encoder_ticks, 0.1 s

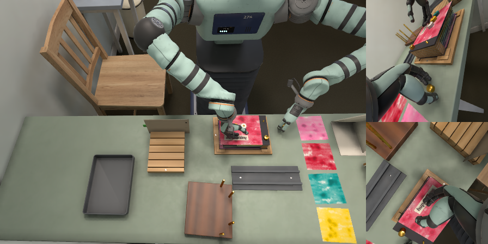R joints 126 44 -117 97 135 -46 173, 548 1 92, 17 80 -57, -12 -56 -82, 35, tips 12 15 104, 20 63 105, 5 63 105. L joints 75 82 -78 129 63 -49 61, 469 196 13, 0 0 -100, -83 56 0, 30, tips 13 -18 104, 20 -62 105, 5 -60 105. Torso joints 151. Base. Camera 892 -164 883, -45 -6 -89, -2 100 -5
3482,2550,721,3148,3588,1520,4013,35,12,15,104,20,63,105,5,63,105,2901,2983,1160,3519,2764,1487,2746,30,13,-18,104,20,-62,105,5,-60,105,151,0,0,2048

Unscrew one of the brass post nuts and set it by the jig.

3477,2550,721,3148,3582,1529,4011,41,12,15,104,20,63,105,5,74,106,2930,2998,1161,3523,2820,1494,2695,29,12,-18,104,20,-61,105,5,-60,105,151,0,0,2048
